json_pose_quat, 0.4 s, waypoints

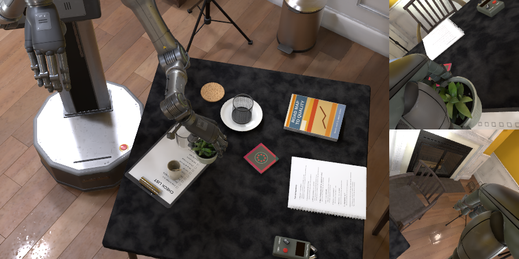R 703 102 1546, 0 0 -100, 100 0 0, 114, tips 18 -13 147, 25 124 148, 5 125 149, -15 125 145, -33 123 122. L 609 485 859, 0 0 -100, -41 -91 0, 84, tips 18 -13 148, 26 -117 150, 5 -111 149, -15 -109 145, -31 -107 130. Camera 1628 283 2614, -53 9 -84, 17 99 -1
{"right": {"position": [0.703, 0.102, 1.546], "rotation": [0.000, -0.707, -0.707, 0.001], "gripper": 0.114, "thumb": [0.018, -0.013, 0.147], "index": [0.025, 0.124, 0.148], "middle": [0.005, 0.125, 0.149], "ring": [-0.015, 0.125, 0.145], "little": [-0.033, 0.123, 0.122]}, "left": {"position": [0.609, 0.485, 0.859], "rotation": [0.000, -0.978, 0.207, -0.001], "gripper": 0.084, "thumb": [0.018, -0.013, 0.148], "index": [0.026, -0.117, 0.150], "middle": [0.005, -0.111, 0.149], "ring": [-0.015, -0.109, 0.145], "little": [-0.031, -0.107, 0.130]}}

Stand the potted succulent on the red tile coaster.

{"left": {"position": [0.622, 0.654, 0.870], "rotation": [-0.001, -0.975, 0.220, 0.001], "gripper": 0.069, "thumb": [0.019, -0.033, 0.146], "index": [0.025, -0.106, 0.152], "middle": [0.005, -0.101, 0.148], "little": [-0.033, -0.111, 0.128]}}
